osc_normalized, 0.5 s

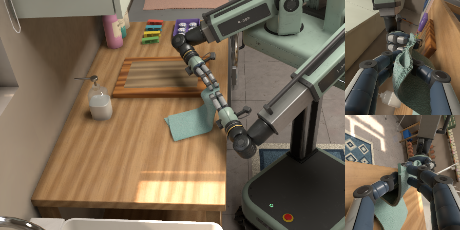R 415 -192 98, 17 93 -33, 37 25 89, 9, tips 0 -12 145, 12 14 147, -12 15 147. L 454 -137 103, -36 -92 12, -31 0 -95, 3, tips 0 13 146, 12 -7 148, -12 -8 147. Camera 1302 800 1051, -45 -64 -62, -77 63 -9

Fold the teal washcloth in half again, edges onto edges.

[-0.004, -0.008, 0.002, -0.041, 0.008, 0.000, 1.00, 0.000, 0.000, 0.000, 0.000, 0.000, 0.000, 0.000, 0.000, 0.000, 0.000, 0.000, 0.000, 0.000, 0.000, 0.000, 1.00, 0.000, 0.000, 0.000, 0.000, 0.000, 0.000, 0.000, 0.000, 0.000]
